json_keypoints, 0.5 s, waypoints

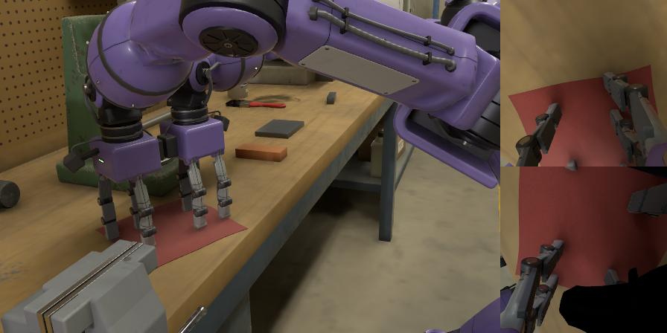R 542 179 22, 0 0 -100, 91 -42 0, 66. L 596 296 22, 0 0 -100, 91 -42 0, 66. Camera 97 872 394, 41 -85 -34, -91 -42 -5
{"right": {"points": [542.5, 179.1, 142.1, 502.9, 197.1, 22.2, 581.3, 160.8, 22.0]}, "left": {"points": [595.9, 295.6, 142.0, 635.3, 277.3, 22.1, 557.3, 313.8, 21.9]}}

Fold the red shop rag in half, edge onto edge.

{"right": {"points": [542.4, 179.3, 137.7, 507.6, 195.3, 17.8, 577.0, 163.1, 17.7]}, "left": {"points": [595.9, 295.3, 137.7, 630.9, 279.0, 17.8, 561.8, 311.4, 17.5]}}
